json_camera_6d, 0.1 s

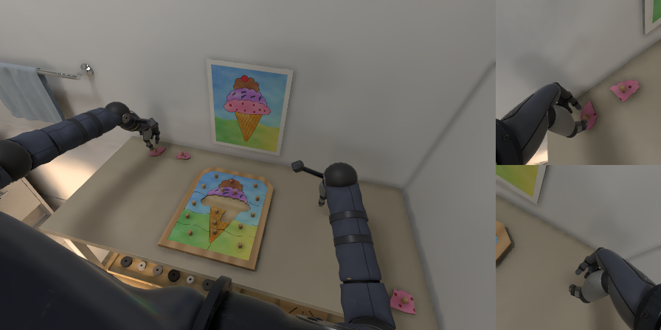R 232 102 757, -4 72 69, 45 -60 66, 12, tips 15 28 125, 15 66 125, 6 44 74, -10 40 66, -22 39 60. L -367 -82 959, -4 73 69, -25 66 -71, 12, tips 15 -28 125, 15 -66 125, 6 -43 74, -10 -40 66, -21 -39 59. Base. Camera 656, 4 -73 -68
{"right": {"position": [0.232, 0.102, 0.757], "rotation": [-0.891, -0.341, 0.301, 0.453, -0.603, 0.656], "gripper": 0.012, "thumb": [0.015, 0.028, 0.125], "index": [0.015, 0.066, 0.125], "middle": [0.006, 0.044, 0.074], "ring": [-0.010, 0.040, 0.066], "little": [-0.022, 0.039, 0.060]}, "left": {"position": [-0.367, -0.082, 0.959], "rotation": [0.968, 0.196, -0.157, -0.249, 0.660, -0.709], "gripper": 0.012, "thumb": [0.015, -0.028, 0.125], "index": [0.015, -0.066, 0.125], "middle": [0.006, -0.043, 0.074], "ring": [-0.010, -0.040, 0.066], "little": [-0.021, -0.039, 0.059]}, "base": [0.000, 0.000, 0.000]}

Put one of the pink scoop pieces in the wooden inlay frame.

{"right": {"position": [0.276, 0.102, 0.760], "rotation": [-0.823, -0.412, 0.392, 0.567, -0.551, 0.612], "gripper": 0.012, "thumb": [0.015, 0.028, 0.125], "index": [0.015, 0.067, 0.125], "middle": [0.006, 0.044, 0.074], "ring": [-0.010, 0.040, 0.065], "little": [-0.022, 0.039, 0.060]}, "left": {"position": [-0.367, -0.082, 0.959], "rotation": [0.968, 0.196, -0.157, -0.249, 0.660, -0.709], "gripper": 0.011, "thumb": [0.015, -0.028, 0.125], "index": [0.015, -0.066, 0.125], "middle": [0.006, -0.044, 0.074], "ring": [-0.010, -0.041, 0.065], "little": [-0.021, -0.039, 0.059]}, "base": [0.000, 0.000, 0.000]}
